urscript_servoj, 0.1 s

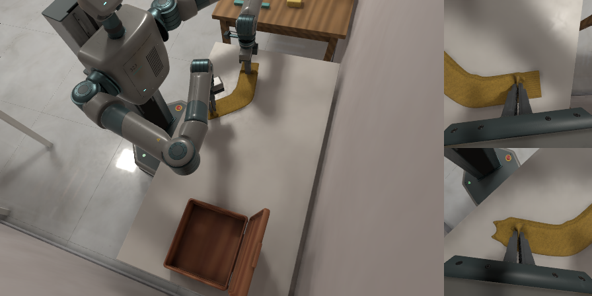R joints 90 9 -88 125 -89 92 -26, 379 45 18, 0 0 -100, 60 80 0, 5. L joints 90 64 -86 137 92 -92 91, 423 299 20, 0 0 -100, -32 95 0, 4. Torso joints 530. Base. Camera 858 -447 1042, -30 31 -90, 85 51 -11
servoj([1.5721, 0.1486, -1.5312, 2.1901, -1.5515, 1.6057, -0.4584]) # right
rq_move(245) # right
servoj([1.5629, 1.1137, -1.5071, 2.3860, 1.6037, -1.6131, 1.5951]) # left
rq_move(246) # left
set_torso([0.530])
set_base([0.000, 0.000, 0.0000])

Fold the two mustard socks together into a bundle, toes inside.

servoj([1.5719, 0.1425, -1.5316, 2.1911, -1.5518, 1.6055, -0.4515]) # right
rq_move(242) # right
servoj([1.5610, 1.1128, -1.5082, 2.3897, 1.6016, -1.6116, 1.5998]) # left
rq_move(242) # left
